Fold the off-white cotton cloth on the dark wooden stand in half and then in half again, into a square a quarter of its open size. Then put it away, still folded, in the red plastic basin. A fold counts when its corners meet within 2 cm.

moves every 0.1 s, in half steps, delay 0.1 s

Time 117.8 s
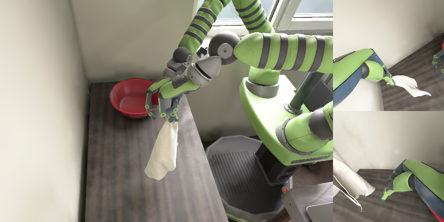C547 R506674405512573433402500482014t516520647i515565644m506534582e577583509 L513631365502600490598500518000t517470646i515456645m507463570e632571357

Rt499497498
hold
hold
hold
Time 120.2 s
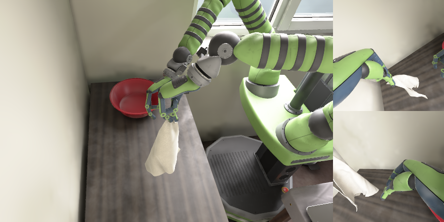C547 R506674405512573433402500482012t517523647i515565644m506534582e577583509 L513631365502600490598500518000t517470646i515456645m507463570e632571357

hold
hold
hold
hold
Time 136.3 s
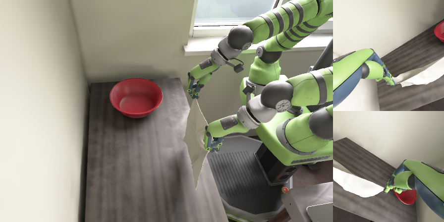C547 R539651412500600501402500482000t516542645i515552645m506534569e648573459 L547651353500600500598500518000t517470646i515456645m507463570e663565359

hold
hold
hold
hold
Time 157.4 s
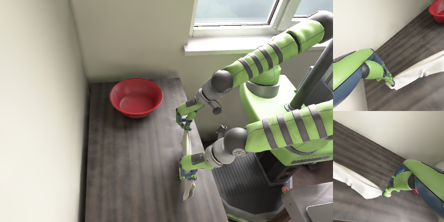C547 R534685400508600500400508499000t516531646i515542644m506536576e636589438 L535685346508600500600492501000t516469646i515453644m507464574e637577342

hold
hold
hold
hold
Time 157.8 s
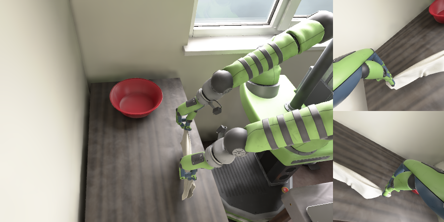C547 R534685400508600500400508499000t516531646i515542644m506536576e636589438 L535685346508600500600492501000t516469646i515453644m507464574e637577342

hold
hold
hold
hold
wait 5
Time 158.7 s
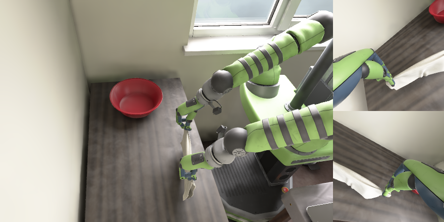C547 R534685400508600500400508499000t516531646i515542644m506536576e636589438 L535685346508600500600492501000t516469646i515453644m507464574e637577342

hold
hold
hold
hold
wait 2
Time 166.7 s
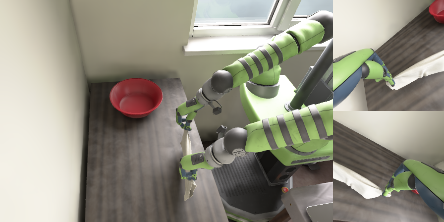C547 R534685400508600500400508499000t516531646i515542644m506536576e636589438 L535685346508600500600492501000t516468646i515453644m506464569e637577342

hold
hold
hold
hold
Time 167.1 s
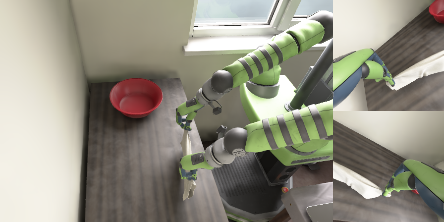C547 R534685400508600500400508499000t516531646i515542644m506536576e636589438 L535685346508600500600492501000t516468646i515453644m506464569e637577342

hold
hold
hold
hold
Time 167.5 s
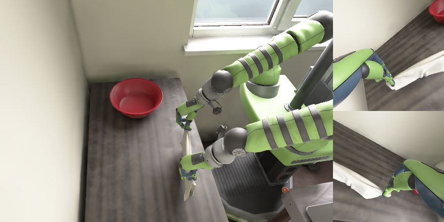C547 R534685400508600500400508499000t516531646i515542644m506536576e636589438 L535685346508600500600492501000t516468646i515453644m506464569e637577342

hold
hold
hold
hold
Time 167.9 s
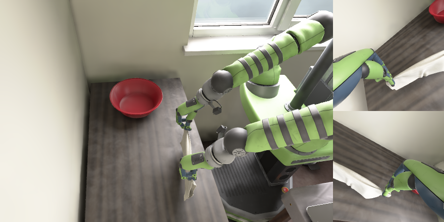C547 R534685400508600500400508499000t516531646i515542644m506536576e636589438 L535685346508600500600492501000t516468646i515453644m506464569e637577342

hold
hold
hold
hold
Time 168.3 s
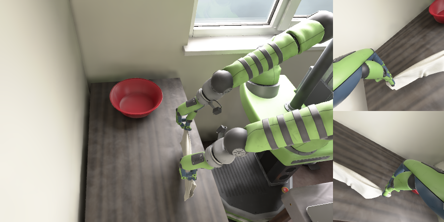C547 R534685400508600500400508499000t516531646i515542644m506536576e636589438 L535685346508600500600492501000t516468646i515453644m506464569e637577342

hold
hold
hold
hold
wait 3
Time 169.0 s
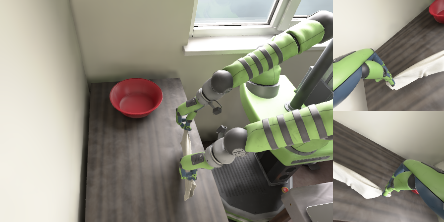C547 R534685400508600500400508499000t516531646i515542644m506536576e636589438 L535685346508600500600492501000t516468646i515453644m506464569e637577342

R499500503 L499500503
R486512502 L486510502
R467524503 L468524502
R451538501 L451538501
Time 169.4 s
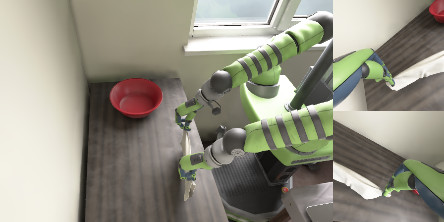C547 R533686400508600501400508499000t516531646i515542644m506536576e635589437 L533686346508600500600492501000t516468646i515453644m506464569e636578341

R440544501 L442546501
R438550502e439538478 L438548502
R436552503 L438550502
R436552503499500503500 L436552503e428550489
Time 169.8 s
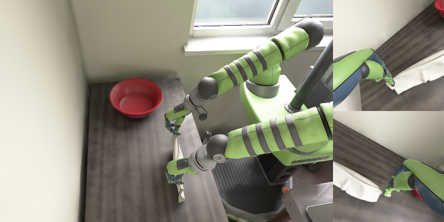C547 R521695400509600501400509499000t516531646i515542644m506536576e622596433 L522696346508600500600492501000t516468646i515453644m506464569e622585339

R436554503 L436554503e429552491
R438554502 L437554500e432554492
R440552501 L440552501e434552497
R444548502 L444548502e441550499
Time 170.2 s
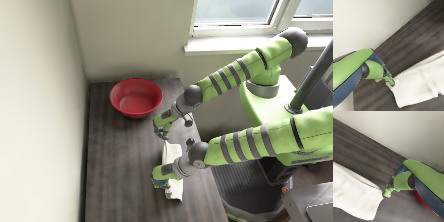C547 R510705400508600501400508499000t516531646i515542644m506536576e611604431 L511705346508600500600492501000t516468646i515453644m506464569e611594337

R449544502 L449544502e445548499
R450542504 L451542501e448548500
R451540503 L452540500e451548501
R455540501 L455538501e455548501
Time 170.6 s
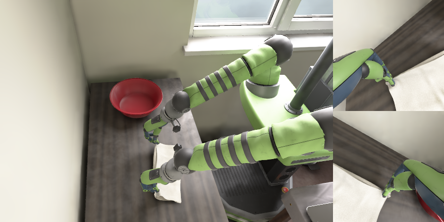C547 R501713400508600501400508499000t516532646i515542644m506536576e602611430 L502713346508600500600492501000t516468646i515453644m506464569e602602337

R461534501 L461534501e461544501
R475522502 L475522502e474532500
hold
hold
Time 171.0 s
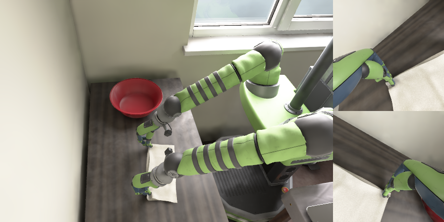C547 R495718400508600500400508499000t516532646i515542644m506536576e597616430 L496718346508600500600492501000t516468646i515453644m506464569e597608337

R502498504
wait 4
Rt500517499i502487493m500500497 Lt500483498i503515492m500501499
Rt500506500i501500497m500499500 Lt499494500i501503496m500502504
Rt499495500i499512499m500498504 Lt499505500i501492499m500505507
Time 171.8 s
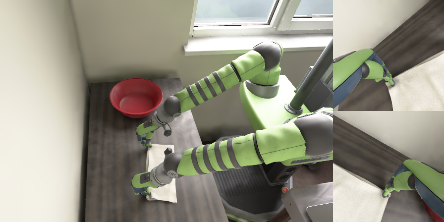C547 R495718400508600500400508499000t516532646i515543644m506536576e597616430 L496718346508600500600492501000t516468646i515453644m506464569e597608337

Rt499491500i499516500m500498505 Lt498509501i500490500m500501506
Ri500513501 Lt498511500i500489501m500500504
Lt498506500i499494501m500500503
Lt499502500i500499500m501500503
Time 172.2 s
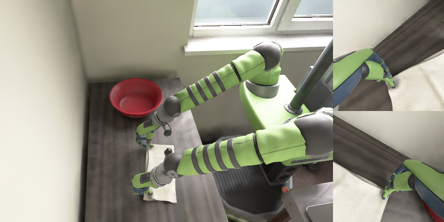C547 R495718400508600500400508499006t516524647i515558643m506534581e597616430 L496718346508600500600492501008t516476647i515441644m506466574e597608337

hold
R499482503500498500500 L499480503500502500500t499500500m500500503
R496456502500494500500m500500501 L494456502500506500500m500500503
R499436498500484500500t500499499 L493436505500514500500
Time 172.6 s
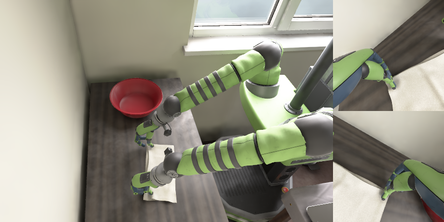C547 R495715400508600501400508498007t516524647i515559643m506534581e597614431 L496715346508600500600492500008t517477647i515441644m506467576e598607337

R511430495500476500500 L495430509500524500500m500500503
R519444494500466500500 L496444512500532500500
R521464493500460500500t499497499m500500501 L500466511500540500500
R522482495499456498500 L502484510500544500500m500500503
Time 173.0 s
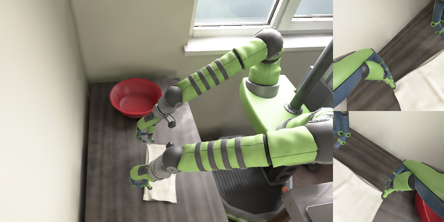C547 R497706399507600502402507480005t517526646i515559643m506534581e596604438 L495706348508600498598492483008t516477647i515441644m506467577e601609331

R522492495499456498500 L504492509500546500500
R526496494498454501500 L504494509500546500500
R527498493498454501500 L505496511500546500500t499500499m500500504
R530498494500454500500 L505498511502546499500m500499504
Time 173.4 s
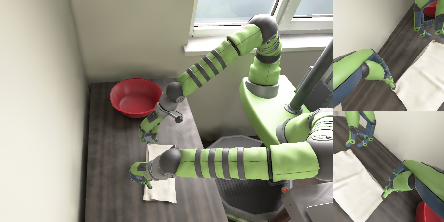C547 R500705398507600504410508458006t517526646i515559643m506534581e592599446 L495705348507600496591492460008t516477647i515441644m506467578e602615326

R531500491499454498500 L507500512502546499500t499500499
R531500491499454498500 L507500512500546500500
R531500491497456499500 L508502514500546500500e487556484
R532500493498456501500 L506502515500544500500
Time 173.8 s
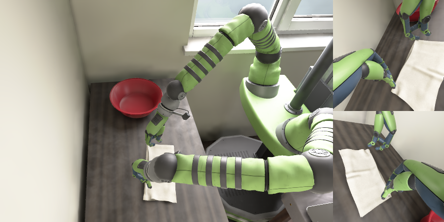C547 R506706396505600506427508432006t517526646i515559643m506534581e583594459 L496705351506600494574492434006t517475647i515441644m506466580e601625321

R534502492500454500500m500500501 L505502513500544500500
R531502491500454500500t499497498 L505502513500546500500m500500502
R529500492499454498500 L505502513500546500500
R526500494499456498500 L505502513502546499500
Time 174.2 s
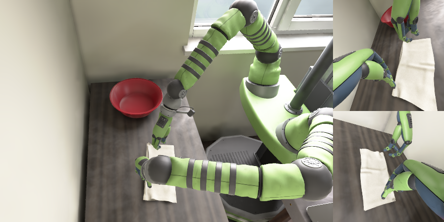C547 R511706394503600507448508415004t517528646i515559643m506534581e576594468 L497706352504600493554492416006t517474647i515441644m506467580e598633321

R523500493499454498500m500500501 L505502513500544500500
R525504492497454499500 L506502515500546500500
R526506489497454499500 L507504517500546500500
R525510483497456499500 L505510522500546500500
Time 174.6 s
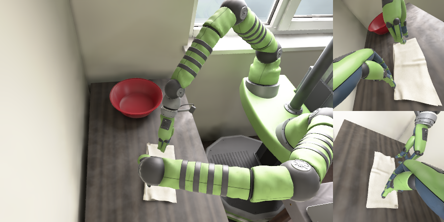C547 R515707393502600507473508404003t517529646i515560643m506534581e569598476 L497707354502600492529492405006t517474647i515441644m506467580e594638323

R520514476500456500500e468540501 L503514529500544500500
R513516475500462500500 L503516529500538500500
R509514479500468500500 L504514524499530498500
R504508488499480498500 L502508516499520498500t499503498
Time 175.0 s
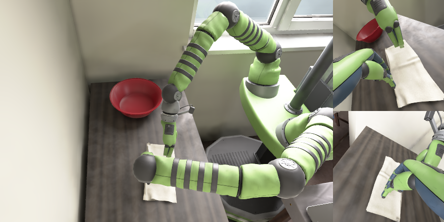C547 R518710388500600508496508400003t517529646i515560643m506534581e565604475 L497710358500600493506493400006t517474647i515441644m506467580e589642327

R502504495 L502504510
R502500499500496500500t498494499 L502500506500504500500
Lm500500502
hold
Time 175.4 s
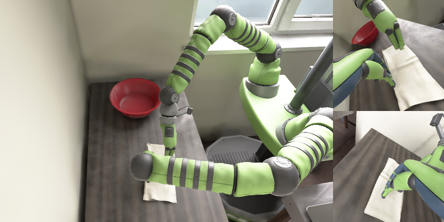C547 R518710387500600508501508400004t517528646i515560643m506534582e563606475 L497711359500600493501493400003t517472646i515441644m506466581e588643328

hold
R503500497t499494499i500501501 L500498506t499507499i500499500
R504504474 L503502523
R507508449i500501500 L506508541498502501500
R509512433 L509512553
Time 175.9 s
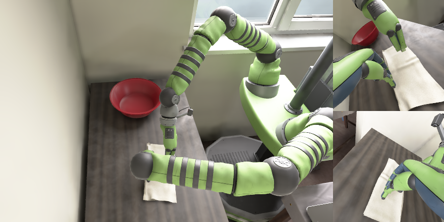C547 R518711385500600508501508400006t517526646i515561644m506534582e564606474 L498711361500600493501493400005t517474646i515440644m506467582e587643328

R507512434500502500500 L508514551
R505514446 L507514543
R504516464 L506516530
R503520481 L503518518
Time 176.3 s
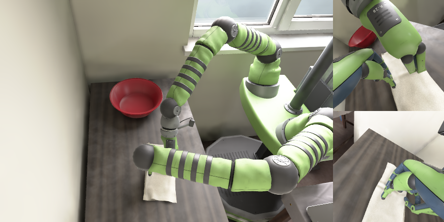C547 R519714374500600508500508400007t517526647i515561644m506534582e565612465 L499714369500600492501492400006t517474646i515440644m506467582e587642329

R502520495 L502522510
R501522502 L502522504t498505499
R501520502 L501520502
R501516502 L503514501m500499500
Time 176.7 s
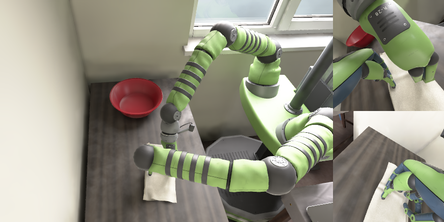C547 R519718372500600508500508400007t517525647i515561644m506534582e564615462 L499718371500600492501492400006t517474647i515440644m506467582e586644329

R501510502 L503510501
R501506502 L503508501t498504500m501500499
R501508502t498495499 Lt498505500
Rt497494499 L502506499i499499501
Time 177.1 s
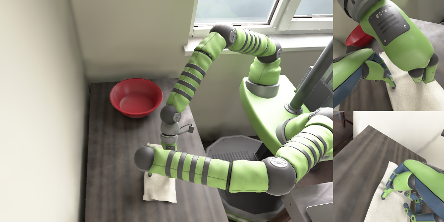C547 R519719372500600508500508400007t517525647i516560643m506534582e563616462 L499719371499600492501492400008t516477647i515441643m507467581e586645329

Rm501500500 Lt497504500i499498501
Rt496494500i499501501m501500499 Lt497504500
Lt497505500i500497501
Rt496494500
Rt497497500i500501501 Lt497503500i500498501
Rt499503500i500496501 L502506499t499497499i500504500
R502506504t499504499i500496500 L503504501t499496499
Ri500495500 Li500505500
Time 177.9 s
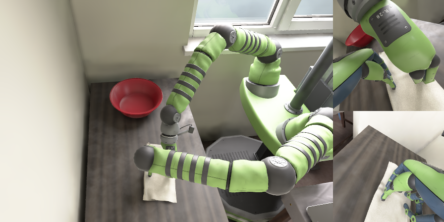C547 R519719372500600508500508400008t516522647i515558644m507533581e563617462 L499719371499600492501492400007t516477647i515442644m507467581e586645330

R503504503500500500500t499505500i500495500 L502504504t499495500i500504501
R503504501t499505500 Lt499495499i500504500
Rt499505500i500495500 L502504506i500505500
R502506499i500495500 Lt499495500i500505500
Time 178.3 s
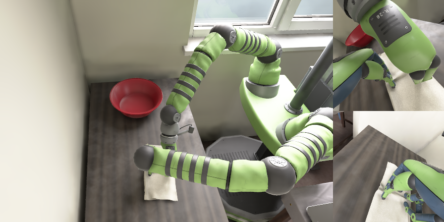C547 R519719372500600508500508400002t516526646i515552644m507534581e564617462 L499719371499600492501492400001t516473646i515447644m507467581e586645330

Rt499505500i500495500 Lt499500500i500505500
R503504501t499501500i500495500 L503502503t498501500i500505500
R503504501t499500500i500494500 L503504503i500505500
Ri500494500 Li500505500
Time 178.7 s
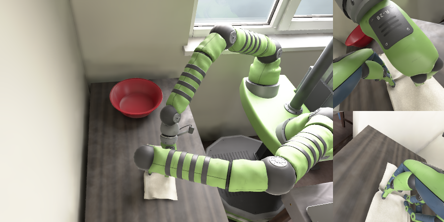C547 R519719371500600508500508400000t516526646i515546644m507534581e564617461 L499719371499600492501492400000t516472646i515454644m507466581e586645330

Rt499506500i501495498m500500499 Li500501499
Rt500515499i502490494m500500496 Lt499491500i501507496m500500498
Rt500523498i503484490 Lt500483499i502513493m500500496
Ri503483491m500500496 Lt500479498i503516492
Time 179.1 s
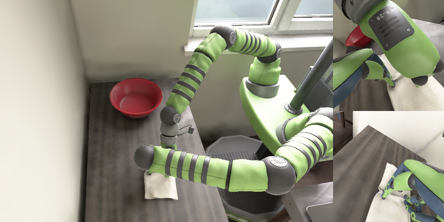C547 R519719371500600508500508400000t516527646i515543644m507534580e564617461 L499719372499600492501492400000t516472646i516457643m507466580e586645330

Rm500500496 Lm500500496
Rm500500496 Lm500500496
Rm500500496 Lm500500496
L501498502t500481499i503514493m500500497
Rm500500496 Lt500490500i502504496m500501499
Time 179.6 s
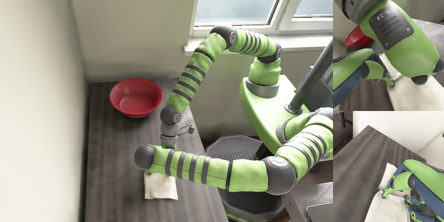C547 R519719371500600508500508400000t516528646i515543644m506534577e564617461 L499719371499600492501492400000t516471646i515457643m506465578e586645330

L502498504502502499500t499503501i499489500m500501501
L503496503t498510500i498482501m500501503
L502494504t498512500i498481502
Rm500500496 L502492504t498512499i499489501m500500502
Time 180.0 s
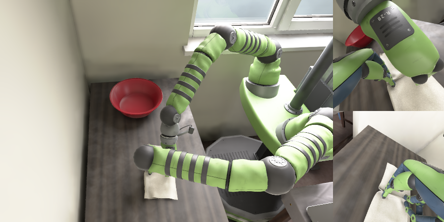C547 R519719371500600508500508400000t516528646i515543644m506535577e564617461 L499719372500600492500492400000t516472647i516448643m506466579e586645330

L500490506t499506500i500497500
L501492508t499502500
L501496508t499500500
Rm501500496 L501498508
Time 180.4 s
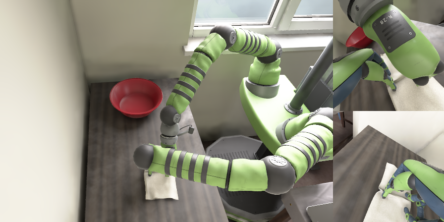C547 R519719371500600508500508400000t516528646i515543644m506535576e564617461 L499718372500600492500492400014t516481647i515437644m506467581e586644330

hold
L502500506
hold
hold
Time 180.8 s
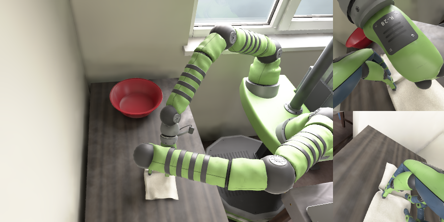C547 R519719371500600508500508400000t516528646i515543644m506535576e564617461 L499718373500600492500492400013t516480647i515437644m506467581e586644330

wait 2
L502500499
L502506499
L501508497
L500510500
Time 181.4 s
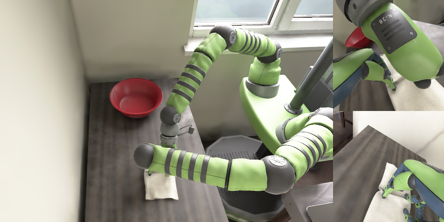C547 R519719371500600508500508400000t516528646i515543644m506535576e564617461 L499719373500600493500493400013t516480647i515437644m506467581e586645330

L500508500
L503508501499500498500
L503506501t498500500
hold
hold
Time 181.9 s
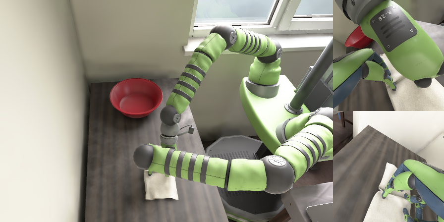C547 R519719371500600508500508400000t516528646i515543644m506535576e564617461 L499719373500600493500493400013t516480647i515438643m506467581e585645330

L503504501t499496500i500503501
Lt499495500i500504501
L502504504498500501500t499495500i500504500
Lt499495500i500505500
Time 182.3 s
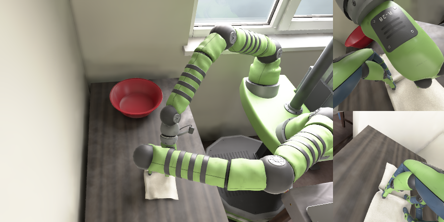C547 R519719371500600508500508400000t516528646i515543644m506535576e564617461 L499719373500600493500493400008t516477647i515441644m506467581e585645330

L502506504t499495500i500505500
L502504504t499495500
L502504506t499495500i500505500
Lt499495500i499505500
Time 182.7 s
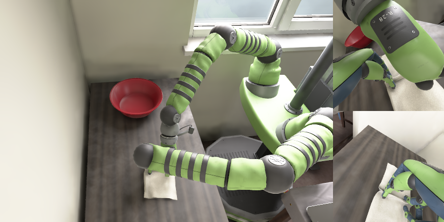C547 R519719371500600508500508400000t516528646i515543644m506535576e564617461 L499719373500600492500492400003t516475647i516447644m506466581e585645331

hold
Lt499495500i500505500
Li500505500
Li500505500
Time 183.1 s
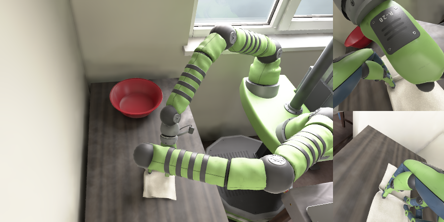C547 R519719371500600508500508400000t516528646i515543644m506535576e564617461 L499719373500600492500492400000t516473646i515452644m506466581e585644331

Lt499500500i500506500
Li500506500
Lt500493500i501506497m500500499
Lt500484500i502511494m500500496
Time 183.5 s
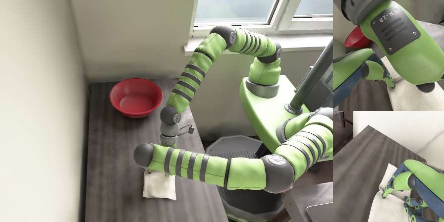C547 R519719371500600508500508400000t516528646i515543644m506535576e564617461 L499719374500600492500492400000t516474646i515457644m506466581e585644331

Lt501477498i504517490
Lm500500496
Lm501500496
hold
Lm500500496
Lm500500496
hold
Lm500500496
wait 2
R504482498 L503480501
R503460492 L502458499m501500496
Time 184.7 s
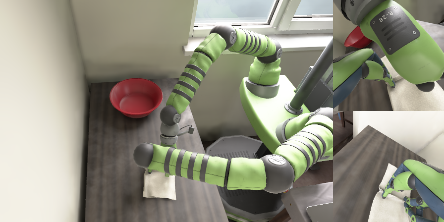C547 R519719371500600508500508400000t516528646i515543644m506535576e564617461 L499719373500600492500492400000t516473646i515457644m506465577e585644331

R503436486 L501434493
R503422481 L502422488
R503414475 L502416480
R501408467 L501410471
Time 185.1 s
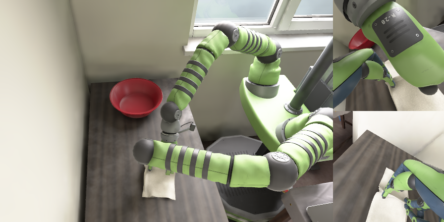C547 R519711369500600508500508400000t516529646i515543644m506535576e566614461 L499710372500600492500492400000t516472646i515457644m506465577e586640331

R501404461 L501406461
R503402455 L501402456
R503412460 L502414458
R504430468 L501428467
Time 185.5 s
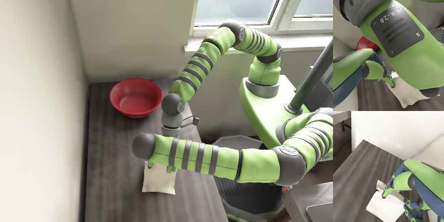C547 R519695362500600508500508400000t516529646i515543644m506535576e570611457 L499695366500600492500492400000t516472646i515457644m506465577e588633331

R501456482 L501456482
R501478493 L501478493
hold
hold
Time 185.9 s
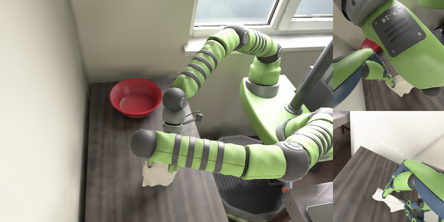C547 R519686358500600508500508400000t516529646i515543644m506535576e572612454 L499686361500600492500492400000t516472646i515457644m506465577e589629332

hold
hold
hold
hold
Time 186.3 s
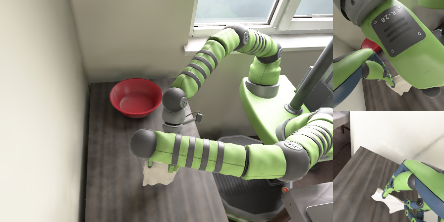C547 R519686358500600508500508400000t516529646i515543644m506535576e572612454 L499686361500600492500492400000t516472646i515457644m506465577e589629332

hold
hold
hold
hold
